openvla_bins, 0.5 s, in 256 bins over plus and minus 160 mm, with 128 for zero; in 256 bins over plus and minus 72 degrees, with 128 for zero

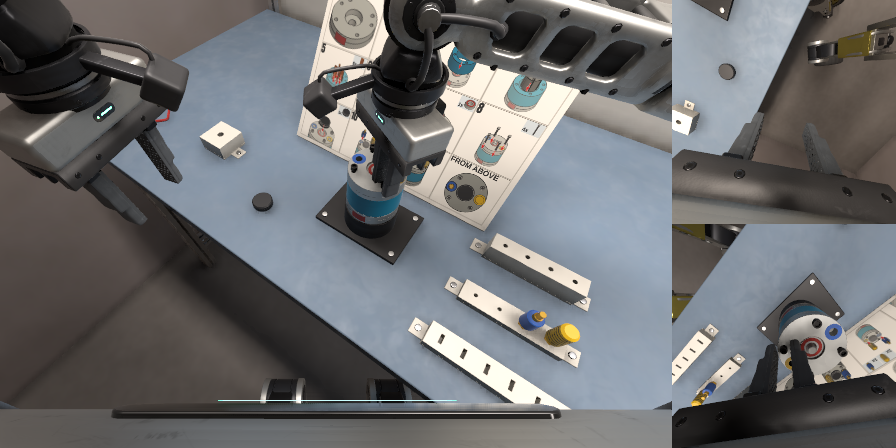R 66 -58 397, -1 54 84, -40 -77 49, 17. L -199 -35 322, 0 54 84, -36 78 -50, 50. Base. Head 0 57. Camera 447, 0 -54 -84

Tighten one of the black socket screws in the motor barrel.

128 128 127 128 128 128 19 128 128 128 128 128 128 116 128 128 128 128 128
